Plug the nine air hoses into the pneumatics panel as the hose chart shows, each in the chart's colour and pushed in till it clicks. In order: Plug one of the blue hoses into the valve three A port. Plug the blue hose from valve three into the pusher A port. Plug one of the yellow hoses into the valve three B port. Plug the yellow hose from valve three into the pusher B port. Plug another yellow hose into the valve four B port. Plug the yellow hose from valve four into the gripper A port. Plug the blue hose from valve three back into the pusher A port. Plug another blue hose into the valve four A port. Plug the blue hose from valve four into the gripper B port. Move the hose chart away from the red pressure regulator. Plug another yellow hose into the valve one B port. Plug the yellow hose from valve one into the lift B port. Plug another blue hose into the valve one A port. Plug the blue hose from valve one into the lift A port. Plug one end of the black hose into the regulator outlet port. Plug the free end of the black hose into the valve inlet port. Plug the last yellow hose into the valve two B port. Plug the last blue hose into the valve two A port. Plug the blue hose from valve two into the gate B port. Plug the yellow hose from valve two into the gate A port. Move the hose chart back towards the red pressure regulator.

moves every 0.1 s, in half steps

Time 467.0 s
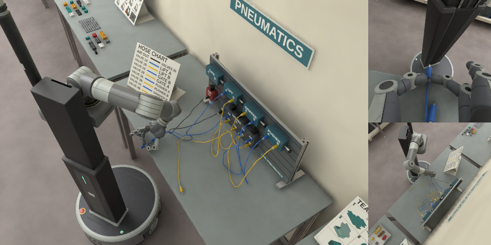C549 R435871524440573468441486579006t500483659i530596676m500512661r470599674e458747483

R478500485e503474512
R470500478e499476504
R465498475498500499500t500519487i500498501m500469476r500497501e495476497
R464498471t500516490i500495502m500474481r500495502e497470503
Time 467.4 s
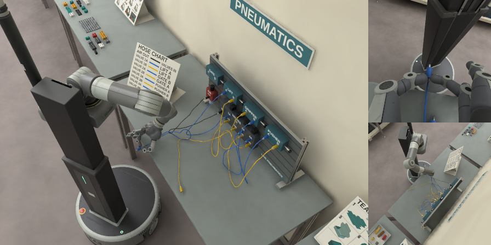C549 R428871520441574467440488579006t500483659i530595676m500512661r470596676e457742484

R462498472t500513492i500494502m500478485r500494502e497468507
R462498472t500511493i500497501m500481488e497468507
R462498472500502500500r500499500e497474503
R462498472i500502499r500502499e497476503
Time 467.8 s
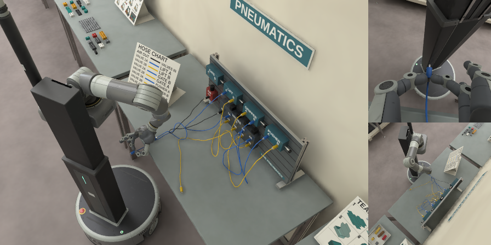C549 R420871513441574467441488580006t500483659i530591678m500512662r470590678e457735485

R464500471i500503499r500503499e497480503
R462498472e493484497
R463498474500500498500i500502499r500502499e497482503
R470498476e500482508
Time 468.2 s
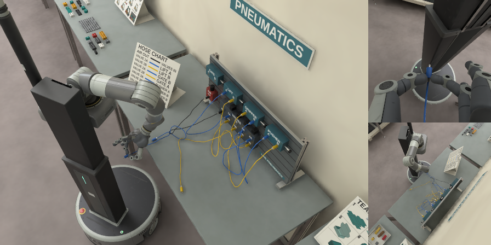C549 R412871507441574467441489580006t500483659i530593677m500512661r470593677e456731486

R477498483t500512493i500501499m500480487e499490506
R487500491e498498500
R495500495t500511494m500481488e500498500
Rt500511493
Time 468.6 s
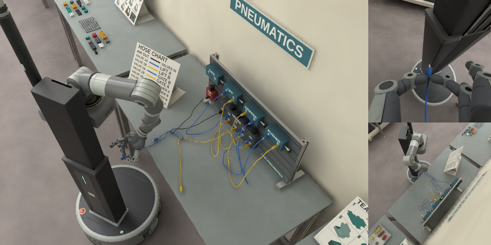C549 R408871505441574467441489580006t500483659i530594676m500512661r470594676e456730486

hold
hold
hold
hold
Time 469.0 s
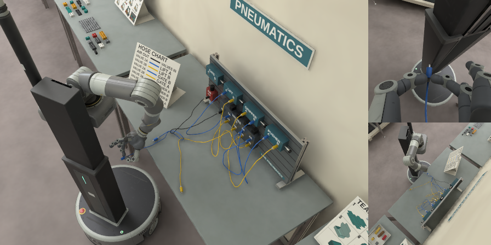C549 R408871505441574467441489580006t500483659i530594676m500512661r470594676e456730487

R502498500
R510494491500496500500
R520488481500490500500
R535480467500482500500e490474500
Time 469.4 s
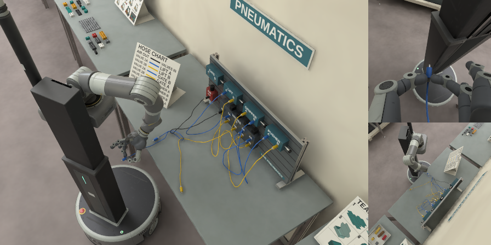C549 R412869501443574464437489577006t500483659i530594676m500512661r470594676e455728487

R551472455500476500500e485466497
R559468447500472500500t500512493m500480487e484460500
R561468446500468500500t500514491m500477484e484460502
R564466450500466500500t500516490m500474481r500501500e491454523
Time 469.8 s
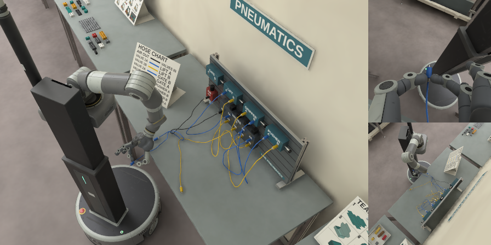C549 R425862490453575453421488560006t500483659i530594676m500512661r470594676e451719486

R571460454500466500500t500518488m500471478e492448537
R582454464500460502500t500520486m500468475e489450533
R591448474500454502500t500522485m500466472e486454526
R599444483498452500500e484454526
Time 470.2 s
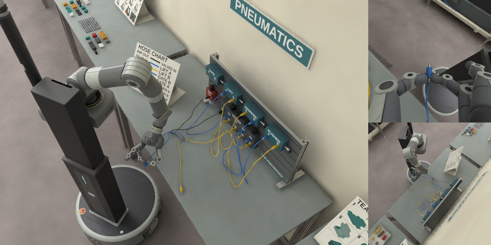C549 R445851482469575441406487532005t500483659i530594676m500512661r470595676e449708493

R605442492498450500500t500522484e483456525
R606440495498448500500e480458519
R606442497498446500500e477462514
R605450502497442503500e480472509
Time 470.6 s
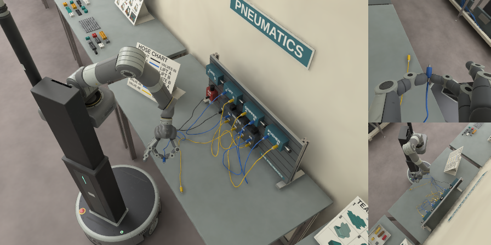C549 R469838481494574433401485492005t500483659i530594676m500512661r470595676e444698497

R607458508497440503500e482480504
R605470518497438503500e489490498
R600480523495436503500e496498493
R595490529495436503500e501504494
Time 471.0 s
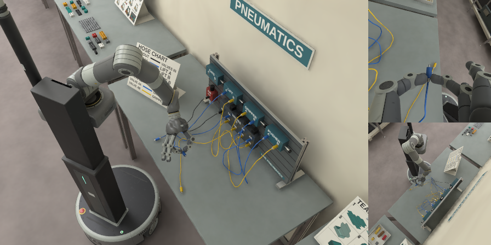C549 R493832485524572434417480448005t500483659i530594676m500512661r470595676e441696497

R594496531495436503500e502498510
R584502535493436504500
R575508540491436504500
R562520545489438505500
